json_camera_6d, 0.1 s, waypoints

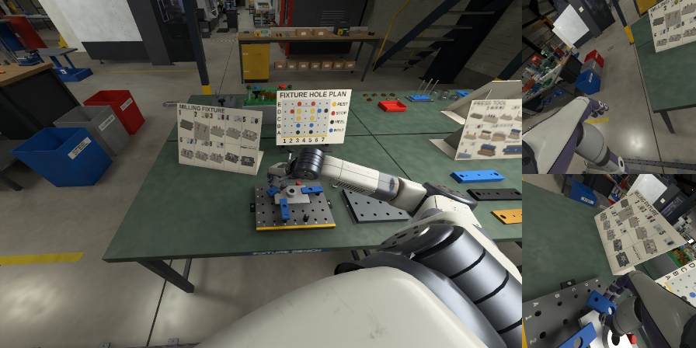R 59 52 672, 1 69 73, -61 -58 55, 22, tips 14 28 124, 23 65 125, 6 65 125, -10 42 56, -22 42 51. L -579 176 220, 0 69 73, 47 64 -61, 96, tips 15 12 123, 21 -106 124, 4 -106 125, -13 -107 122, -28 -104 102. Base. Head -28 47. Camera 1497, 0 -69 -73
{"right": {"position": [0.059, 0.052, 0.672], "rotation": [-0.795, 0.443, -0.413, -0.606, -0.575, 0.549], "gripper": 0.022, "thumb": [0.014, 0.028, 0.124], "index": [0.023, 0.065, 0.125], "middle": [0.006, 0.065, 0.125], "ring": [-0.010, 0.042, 0.056], "little": [-0.022, 0.042, 0.051]}, "left": {"position": [-0.579, 0.176, 0.220], "rotation": [0.885, -0.339, 0.319, 0.466, 0.643, -0.608], "gripper": 0.096, "thumb": [0.015, 0.012, 0.123], "index": [0.021, -0.106, 0.124], "middle": [0.004, -0.106, 0.125], "ring": [-0.013, -0.107, 0.122], "little": [-0.028, -0.104, 0.102]}, "base": [0.000, 0.000, 0.000], "head": [-0.485, 0.813]}

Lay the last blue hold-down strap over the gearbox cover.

{"right": {"position": [0.090, 0.065, 0.660], "rotation": [-0.609, 0.577, -0.544, -0.793, -0.440, 0.421], "gripper": 0.007, "thumb": [0.019, 0.062, 0.109], "index": [0.021, 0.046, 0.118], "middle": [0.005, 0.049, 0.118], "ring": [-0.010, 0.041, 0.057], "little": [-0.021, 0.041, 0.051]}, "left": {"position": [-0.580, 0.176, 0.221], "rotation": [0.885, -0.338, 0.320, 0.466, 0.643, -0.609], "gripper": 0.096, "thumb": [0.015, 0.012, 0.123], "index": [0.021, -0.106, 0.124], "middle": [0.004, -0.106, 0.125], "ring": [-0.013, -0.107, 0.122], "little": [-0.028, -0.104, 0.102]}, "base": [0.000, 0.000, 0.000], "head": [-0.477, 0.812]}
